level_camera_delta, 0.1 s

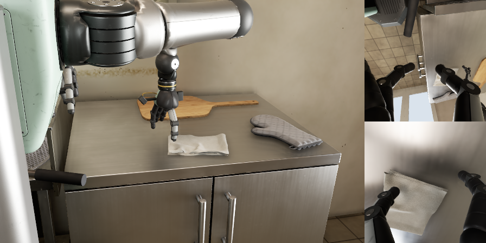R -43 467 1103, 0 100 -1, -45 0 89, 126, tips 0 -57 145, 23 64 147, 0 94 136, -23 95 135. L -274 272 851, 18 97 17, -6 -16 99, 36, tips 0 28 145, 23 -102 130, 0 -26 147, -23 -103 129. Camera 521, 1 37 93, 100 -2 0

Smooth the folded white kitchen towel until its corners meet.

R515497492500482500499t500500500i500500500m500500500r500499500 L499500501500500500501t500500500i500499499m500500500r500500500
